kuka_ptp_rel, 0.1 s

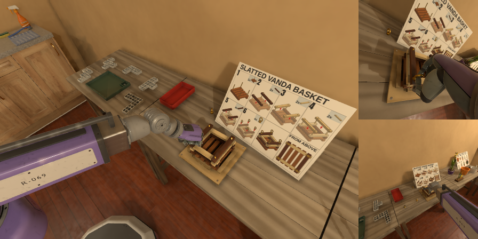R joints 25 77 43 -13 -43 22, 607 -269 878, -1 2 -100, 77 -64 -1, 0, tips 17 39 103, 20 53 101, 6 34 83, -8 30 74, -17 31 66. Torso joints 697. Base. Camera 262 -527 1485, 51 45 -73, 54 -83 -14

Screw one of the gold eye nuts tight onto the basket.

PTP_REL {A1 -2.09, A2 0.37, A3 12.2, A4 -6.04, A5 -7.05, A6 14.57}
SET_thumb({thumb_x 0.1, thumb_y -1.9, thumb_z 2.5})
SET_middle({middle_x 0.0, middle_y -0.5, middle_z -1.0})
